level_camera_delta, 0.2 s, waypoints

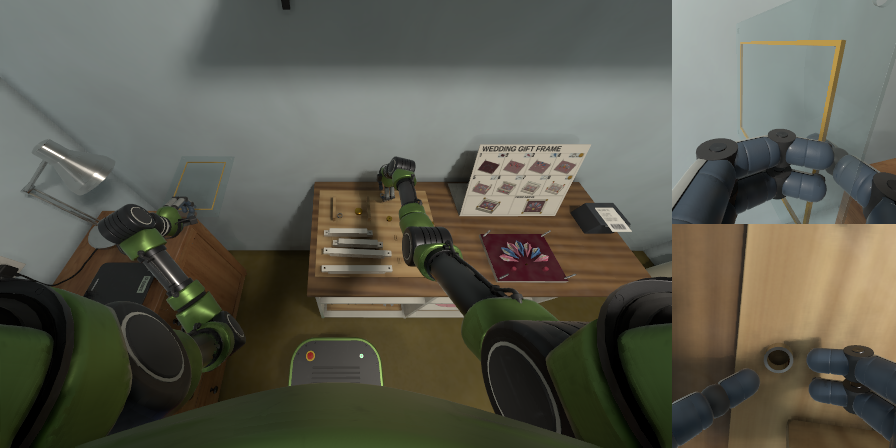R 214 796 655, 0 100 0, 26 0 -96, 31, tips 0 -25 129, 12 23 131, -12 24 131. L -485 594 455, 0 38 93, 0 93 -38, 0, tips 0 24 145, 12 19 116, -12 19 116. Base. Head 0 57. Camera 1625, 0 85 53, 100 0 0

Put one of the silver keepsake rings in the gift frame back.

R502519505501500499499t500500500i500500500m500500500 L500500501500500500501t500475489i500505499m500505499
